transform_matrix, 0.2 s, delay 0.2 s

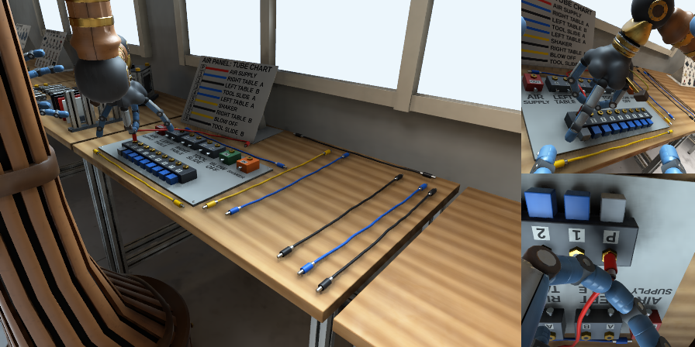R 310 162 79, 11 6 -99, 63 77 12, 0, tips 0 -9 161, 121 0 175, 0 9 163, -121 0 174. L 122 298 244, 84 -55 2, -19 -26 95, 195, tips 0 110 179, 110 0 179, 0 -109 179, -109 0 179. Camera -220 -1006 505, 63 64 -44, 72 -70 0
right matrix: -0.773 0.625 0.108 0.310 0.633 0.771 0.064 0.162 -0.043 0.118 -0.992 0.079; gripper: 0.000; thumb: 0.000 -0.009 0.161; index: 0.121 0.000 0.175; middle: 0.000 0.009 0.163; ring: -0.121 0.000 0.174
left matrix: 0.513 -0.190 0.837 0.122 0.795 -0.262 -0.547 0.298 0.324 0.946 0.016 0.244; gripper: 0.195; thumb: 0.000 0.110 0.179; index: 0.110 0.000 0.179; middle: 0.000 -0.109 0.179; ring: -0.109 0.000 0.179

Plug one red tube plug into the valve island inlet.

right matrix: -0.773 0.625 0.108 0.310 0.633 0.772 0.060 0.161 -0.046 0.115 -0.992 0.079; thumb: 0.000 -0.006 0.160; index: 0.122 0.000 0.174; middle: 0.000 0.003 0.160
left matrix: 0.514 -0.189 0.837 0.122 0.795 -0.262 -0.547 0.298 0.323 0.946 0.015 0.244; middle: 0.000 -0.110 0.179; ring: -0.110 0.000 0.179
